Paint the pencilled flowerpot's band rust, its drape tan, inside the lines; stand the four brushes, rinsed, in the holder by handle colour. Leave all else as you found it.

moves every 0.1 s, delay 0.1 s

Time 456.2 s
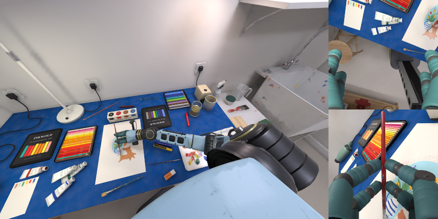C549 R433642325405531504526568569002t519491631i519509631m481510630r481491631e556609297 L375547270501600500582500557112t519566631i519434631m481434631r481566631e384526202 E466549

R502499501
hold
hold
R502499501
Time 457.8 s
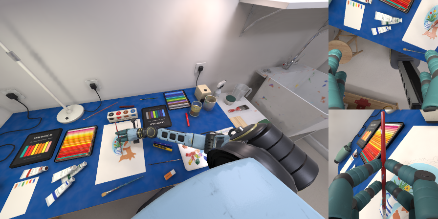C549 R434643328405531504525568569002t519491631i519509631m481510630r481491631e556609298 L375547269501600500582500557112t519566631i519434631m481434631r481566631e384526202 E466549

hold
R501499502
hold
hold
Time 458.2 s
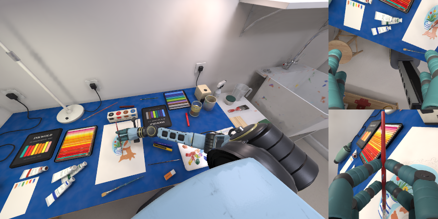C549 R434643329405531504525568569002t519491631i519509631m481510630r481491631e556608299 L375547269501600500582500557112t519566631i519434631m481434631r481566631e384526202 E466549

hold
hold
R501499501
R501499502
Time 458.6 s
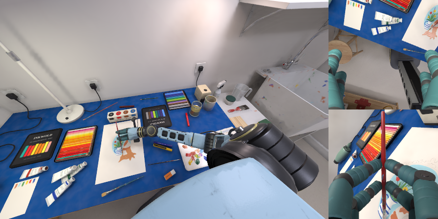C549 R434643329405531504525568569002t519491631i519509631m481510630r481491631e556608299 L375547269501600500582500557112t519566631i519434631m481434631r481566631e384526202 E466549

R501499503
R500499503
R500499503
hold
